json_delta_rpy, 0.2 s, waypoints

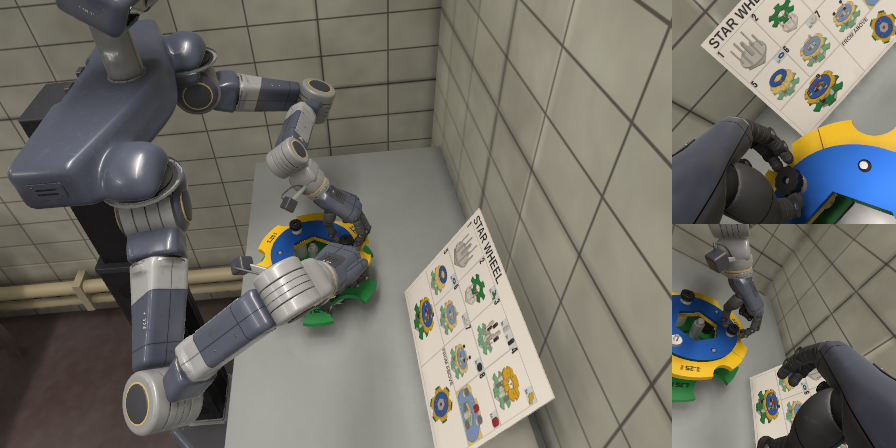R 375 -298 313, 9 18 -98, 46 86 21, 63, tips 15 8 124, 24 85 125, 6 86 125, -10 40 66, -22 39 59. L 394 -41 167, 0 -1 -100, -96 27 -1, 32, tips 15 -26 124, 23 -73 126, 6 -73 125, -10 -40 64, -22 -39 58. Base. Camera 396 -831 974, -2 72 -69, 100 -4 -7

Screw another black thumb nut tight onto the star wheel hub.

{"right": {"position": {"x": -0.1, "y": -0.1, "z": 0.0}, "grip": 0.66, "thumb": {"thumb_x": 0.0, "thumb_y": 0.1, "thumb_z": 0.0}, "index": {"index_x": 0.6, "index_y": 0.6, "index_z": -0.1}, "middle": {"middle_x": 0.0, "middle_y": -0.1, "middle_z": 0.1}, "little": {"little_x": 0.3, "little_y": 0.0, "little_z": 0.0}}, "left": {"position": {"x": 0.4, "y": -0.5, "z": 0.4}, "rotation": {"roll": 0.0, "pitch": 0.0, "yaw": -0.1}, "grip": 0.30, "thumb": {"thumb_x": 0.2, "thumb_y": 0.3, "thumb_z": -0.1}, "index": {"index_x": 0.0, "index_y": 5.0, "index_z": 0.0}, "middle": {"middle_x": 0.0, "middle_y": 5.0, "middle_z": 0.0}, "ring": {"ring_x": -0.2, "ring_y": -0.3, "ring_z": 2.7}, "little": {"little_x": 0.1, "little_y": 0.0, "little_z": 2.1}}, "base": {"forward": 0.0, "left": -0.1, "turn_left": 0.0}}
